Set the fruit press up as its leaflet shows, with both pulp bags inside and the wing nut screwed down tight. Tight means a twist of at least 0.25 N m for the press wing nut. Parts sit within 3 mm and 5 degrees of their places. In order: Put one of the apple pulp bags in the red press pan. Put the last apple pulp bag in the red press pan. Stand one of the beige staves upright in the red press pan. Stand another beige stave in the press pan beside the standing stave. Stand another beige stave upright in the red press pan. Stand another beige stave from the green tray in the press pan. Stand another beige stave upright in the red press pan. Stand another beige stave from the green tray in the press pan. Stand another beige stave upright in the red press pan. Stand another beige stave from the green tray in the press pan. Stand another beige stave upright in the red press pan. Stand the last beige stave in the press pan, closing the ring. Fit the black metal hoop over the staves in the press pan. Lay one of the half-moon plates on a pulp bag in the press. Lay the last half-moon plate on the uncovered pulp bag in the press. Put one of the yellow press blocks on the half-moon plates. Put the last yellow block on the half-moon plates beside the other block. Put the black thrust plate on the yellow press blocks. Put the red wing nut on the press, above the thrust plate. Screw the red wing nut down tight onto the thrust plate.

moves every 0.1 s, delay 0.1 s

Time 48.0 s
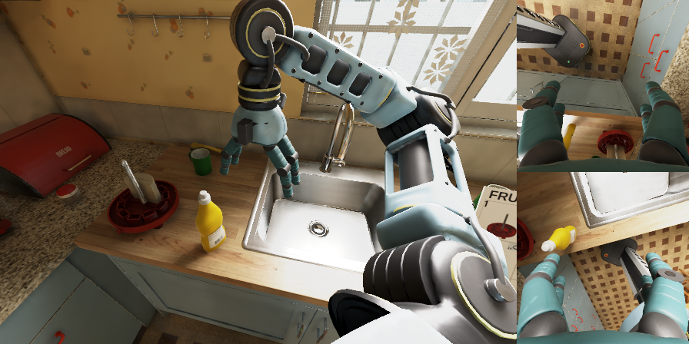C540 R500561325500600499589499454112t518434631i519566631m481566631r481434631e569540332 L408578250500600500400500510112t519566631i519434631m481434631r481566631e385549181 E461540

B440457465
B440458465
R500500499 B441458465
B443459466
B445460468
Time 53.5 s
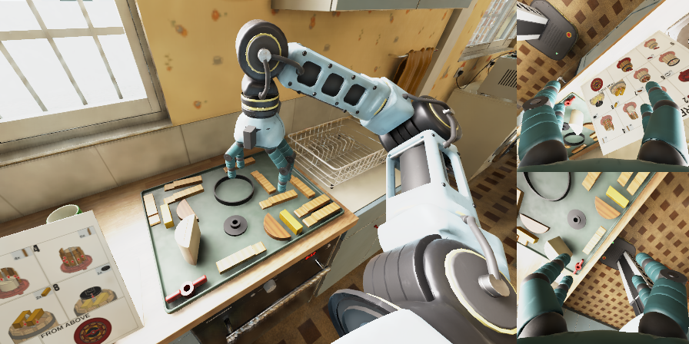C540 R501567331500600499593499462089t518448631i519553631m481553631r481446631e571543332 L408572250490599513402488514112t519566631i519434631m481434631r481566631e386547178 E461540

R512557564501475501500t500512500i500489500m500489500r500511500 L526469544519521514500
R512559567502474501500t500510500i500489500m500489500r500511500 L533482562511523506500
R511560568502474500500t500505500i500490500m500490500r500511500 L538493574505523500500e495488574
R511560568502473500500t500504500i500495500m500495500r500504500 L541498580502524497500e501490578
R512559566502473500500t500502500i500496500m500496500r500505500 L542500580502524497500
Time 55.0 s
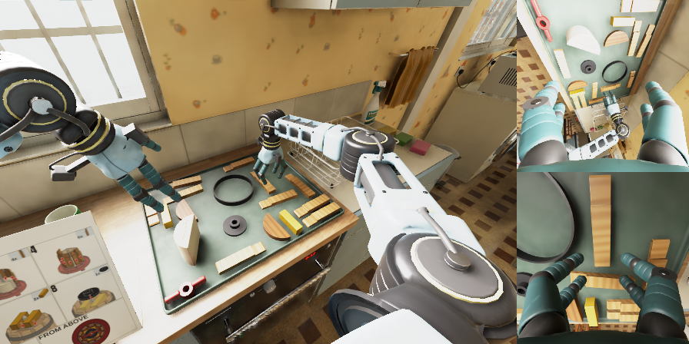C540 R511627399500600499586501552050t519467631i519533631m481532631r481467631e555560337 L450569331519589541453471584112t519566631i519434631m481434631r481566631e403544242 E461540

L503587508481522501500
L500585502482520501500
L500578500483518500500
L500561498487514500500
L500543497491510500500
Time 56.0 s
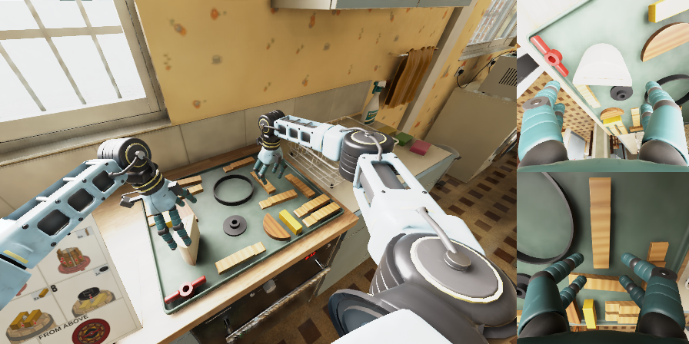C540 R510627399500600500585500553050t519467631i519533631m481532631r481467631e555561337 L451609334527596504487500599112t519566631i519434631m481434631r481566631e420559256 E461540

hold
hold
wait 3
R499498498 L499499497
hold
L499499497
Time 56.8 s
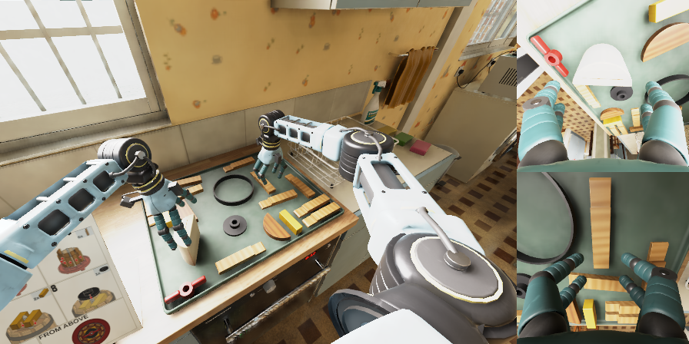C540 R510627399500600500585500553050t519467631i519533631m481532631r481467631e555561337 L451609334527596504487500599112t519566631i519434631m481434631r481566631e420559256 E461540

L499499497
R500499498
hold
hold
R500507498t500502500i500496499m500496499r500504499
R499516497t500506499i500490498m500490498r500510498
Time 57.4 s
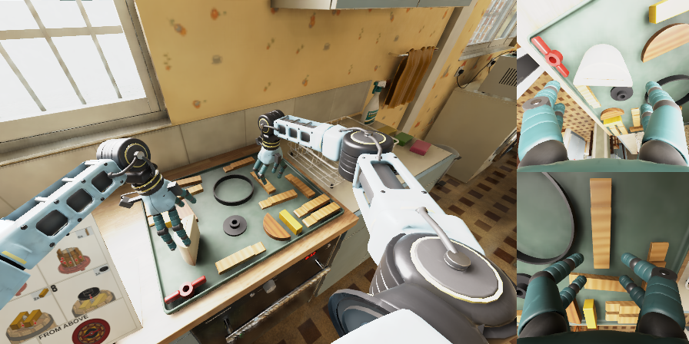C540 R510627399500600500585500553050t519467631i519533631m481532631r481467631e555561337 L451609334527596504487500599112t519566631i519434631m481434631r481566631e420559256 E461540

R499525497t500503500i500496499m500496499r500504499
R499530497500500501500t500500501i500502501m500502501r500499501
R499528498t500498501r500496501
R499524498t500506500i500495501m500495501r500505501
R500516498t500512500i500488500m500488500r500512500
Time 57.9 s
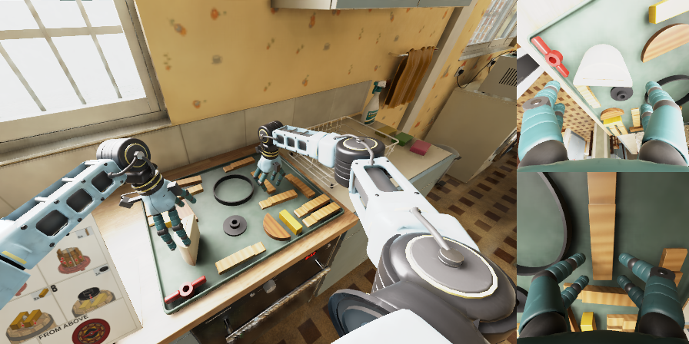C540 R510637399499600500585501553045t519469631i519530631m481530631r481470631e553564337 L451609334527596504487500599112t519566631i519434631m481434631r481566631e420559256 E461540

Rt500512500i500488500m500488500
R500503498t500503499i500495499m500495499r500505499
Rt500510496i500482493m500482493r500517493
Rt500519491i500469484m500469484r500530485
Rt500524489i500464480m500464480r500536480
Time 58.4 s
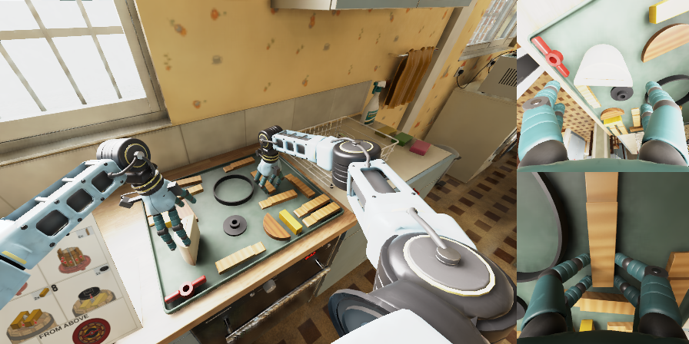C540 R510641399499600500585501553027t519478630i519521631m481521631r481479631e551566337 L451609334527596504487500599112t519566631i519434631m481434631r481566631e420560256 E461540

Rt500523490i500465481r500535481
Rm500465481
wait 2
L499508498
L499517498
L499526498500501500500
L499530498
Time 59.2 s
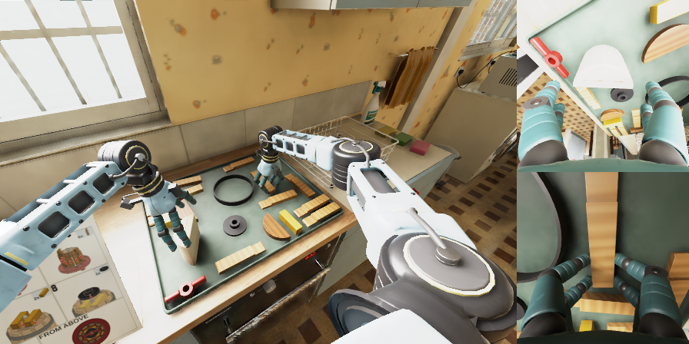C540 R510641399499600500585501553025t519479630i519521630m481521631r481479630e551566337 L450611334527596504487500599112t519566631i519434631m481434631r481566631e420561256 E461540

L500530498
L500526498500500500500
L500517498
hold
L500503498
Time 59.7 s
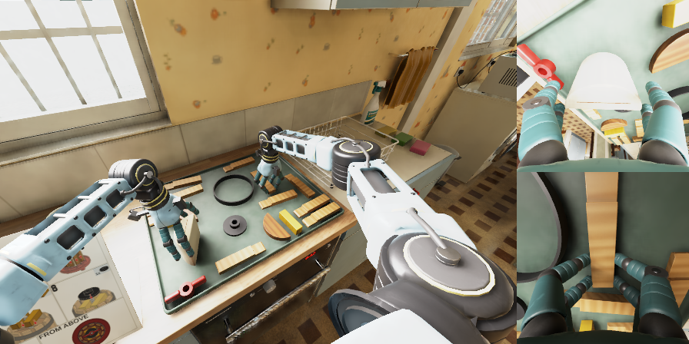C540 R510641399499600500585501553025t519479630i519521630m481521631r481479630e551566337 L450622334528596503488500599112t519566631i519434631m481434631r481566631e422565256 E461540

hold
hold
Lt500494500i500506500m500506500
Lt500488500i500512500m500512500
Lt500488500i500512500m500512500
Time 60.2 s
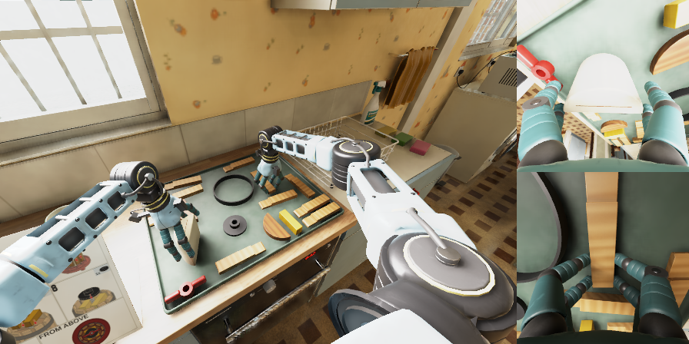C540 R510641399499600500585501553025t519479630i519521630m481521631r481479630e551566337 L450623334527596504487500599110t519563631i519437631m481437631r481566631e421566256 E461540

Lt500489500i500511500m500505500
Lt500489500i500511500m500496500
Lt500489500i500511500
Lt500501500i500499500m500504501r500497501
Lt500492501i500514501m500525503r500481506
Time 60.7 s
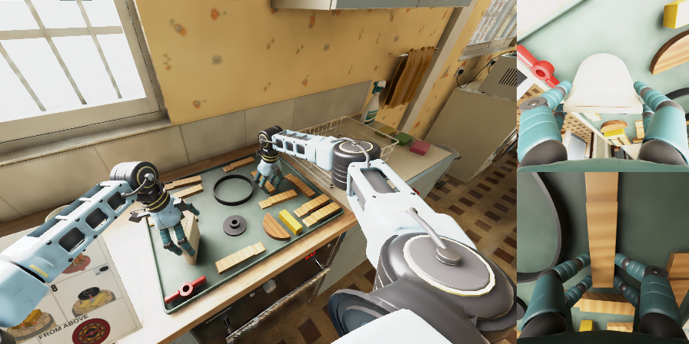C540 R510641399499600500585501553025t519479630i519521630m481521631r481479630e551566337 L450623334527596504487500599082t519549631i519451631m481438631r481567631e421566256 E461540

Lt500480500i500531498m500542500r500464506
Lt500471497i500543493m500549496r500452503
Lm500545496
Li500542493m500540496
Lt499474497i500542493m500529497
